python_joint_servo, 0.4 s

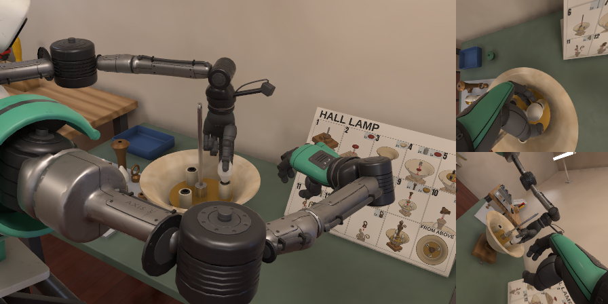R joints 83 83 -82 86 160 -69 -108, 490 -340 992, 34 47 -81, 0 87 50, 28, tips 15 25 124, 24 68 125, 6 69 125, -10 40 66, -21 39 60. L joints 97 -4 -91 53 86 -91 101, 531 -112 922, -41 -36 -84, -60 -58 54, 45, tips 15 -17 125, 24 -76 126, 6 -77 125, -10 -40 66, -21 -39 60. Torso joints 236. Base. Camera -200 -813 1504, 64 61 -47, 69 -72 1
right.servo_j([1.451, 1.454, -1.436, 1.494, 2.787, -1.213, -1.891])
right.gripper.move(0.028)
right.move_thumb(0.015, 0.025, 0.124)
right.move_index(0.024, 0.068, 0.125)
right.move_middle(0.006, 0.069, 0.125)
right.move_ring(-0.010, 0.040, 0.066)
right.move_little(-0.021, 0.039, 0.060)
left.servo_j([1.690, -0.077, -1.585, 0.930, 1.500, -1.590, 1.760])
left.gripper.move(0.045)
left.move_thumb(0.015, -0.017, 0.125)
left.move_index(0.024, -0.076, 0.126)
left.move_middle(0.006, -0.077, 0.125)
left.move_ring(-0.010, -0.040, 0.066)
left.move_little(-0.021, -0.039, 0.060)
torso.move(0.236)
base.move(0.000, 0.000, 0.000)

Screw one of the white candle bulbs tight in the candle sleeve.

right.move_index(0.024, 0.067, 0.125)
left.servo_j([1.690, -0.075, -1.587, 0.939, 1.489, -1.580, 1.719])
left.gripper.move(0.033)
left.move_thumb(0.015, -0.023, 0.124)
left.move_index(0.024, -0.070, 0.126)
left.move_middle(0.006, -0.070, 0.125)
